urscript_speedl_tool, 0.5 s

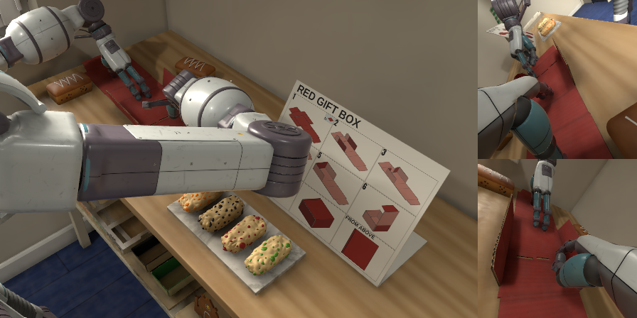R -174 919 1138, -1 100 9, -13 -9 99, 0, tips 44 96 117, 41 135 150, 8 50 81. L -376 925 1348, 11 98 14, -69 -2 72, 119, tips 15 16 150, 31 -149 145, 1 -159 148. Base. Camera 938, 0 68 73, 100 0 0

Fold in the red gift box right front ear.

speedl(in_tool([-0.007, -0.029, 0.007, 0.01, 0.13, 0.00]), a=5) # right
rq_move(255) # right
set_thumb([0.000, 0.000, 0.000]) # right
set_index([-0.003, 0.003, 0.000]) # right
set_middle([0.000, 0.000, 0.000]) # right
speedl(in_tool([0.000, 0.000, 0.000, 0.00, 0.00, 0.00]), a=5) # left
rq_move(0) # left
set_thumb([0.000, 0.000, 0.000]) # left
set_index([0.000, 0.000, 0.000]) # left
set_middle([0.009, 0.006, 0.001]) # left
set_base([0.000, 0.000, 0.000])
